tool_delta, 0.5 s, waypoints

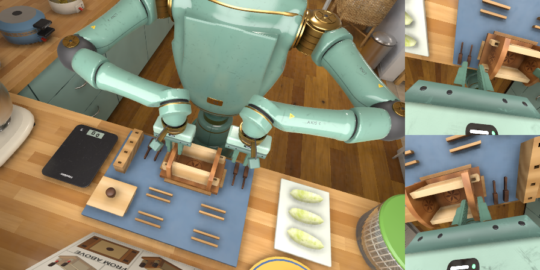R -30 640 397, 0 100 0, -96 0 28, 24. L 167 608 350, 0 100 0, -96 0 29, 24. Base. Camera 758, 7 81 58, 100 -9 0

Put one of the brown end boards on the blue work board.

R501500535500500500500 L500500500500500500500 B500500500
